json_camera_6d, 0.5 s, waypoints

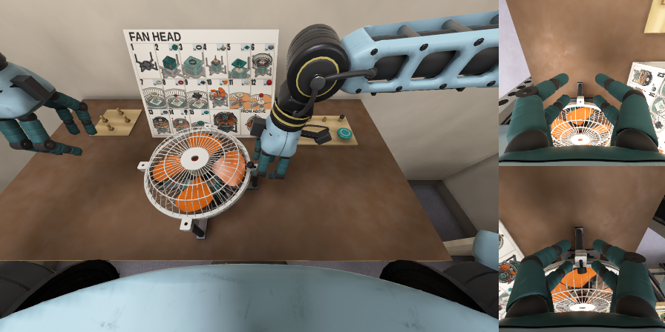R 35 -3 382, -20 55 81, -3 83 -56, 29, tips 19 -23 131, 19 23 131, -19 23 131, -19 -23 131. L -349 -54 328, 0 54 84, 3 -84 54, 36, tips 19 26 131, 19 -26 131, -19 -26 131, -19 26 131. Base. Head 0 57. Camera 444, 0 -54 -84
{"right": {"position": [0.035, -0.003, 0.382], "rotation": [0.979, 0.137, 0.151, -0.029, 0.825, -0.564], "gripper": 0.029, "thumb": [0.019, -0.023, 0.131], "index": [0.019, 0.023, 0.131], "middle": [-0.019, 0.023, 0.131], "ring": [-0.019, -0.023, 0.131]}, "left": {"position": [-0.349, -0.054, 0.328], "rotation": [-1.000, -0.023, 0.014, 0.027, -0.841, 0.540], "gripper": 0.036, "thumb": [0.019, 0.026, 0.131], "index": [0.019, -0.026, 0.131], "middle": [-0.019, -0.026, 0.131], "ring": [-0.019, 0.026, 0.131]}, "base": [0.000, 0.000, 0.000], "head": [0.001, 1.000]}

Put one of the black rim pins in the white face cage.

{"right": {"position": [0.033, -0.012, 0.369], "rotation": [0.999, 0.028, -0.016, -0.032, 0.840, -0.541], "gripper": 0.030, "thumb": [0.019, -0.023, 0.131], "index": [0.019, 0.023, 0.131], "middle": [-0.019, 0.023, 0.130], "ring": [-0.019, -0.023, 0.131]}, "left": {"position": [-0.350, -0.054, 0.329], "rotation": [-1.000, -0.023, 0.014, 0.027, -0.841, 0.540], "gripper": 0.036, "thumb": [0.019, 0.026, 0.131], "index": [0.019, -0.026, 0.131], "middle": [-0.019, -0.026, 0.131], "ring": [-0.019, 0.026, 0.131]}, "base": [0.000, 0.000, 0.000], "head": [0.000, 0.999]}
